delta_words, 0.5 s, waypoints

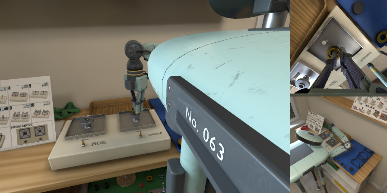R -45 311 611, 0 100 0, 81 0 -59, 8. Base. Camera 443, -1 39 92, 100 4 0

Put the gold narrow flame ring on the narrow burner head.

R down 8 close 2 B500500500
